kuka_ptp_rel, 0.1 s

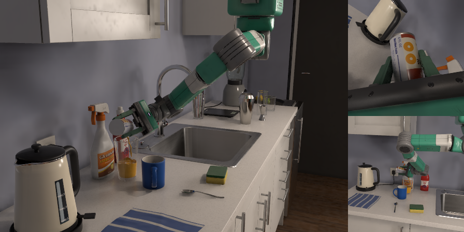R joints -7 93 130 120 9 -87 -3, 459 -327 205, 90 -40 -19, -8 -56 82, 52. Torso joints 380. Camera 1454 313 515, -89 -40 -23, -41 91 0

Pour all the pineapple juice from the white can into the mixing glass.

PTP_REL {A1 0.19, A2 -0.47, A3 0.81, A4 -0.31, A5 2.55, A6 -0.65, A7 0.95}
GRIP(46.5)
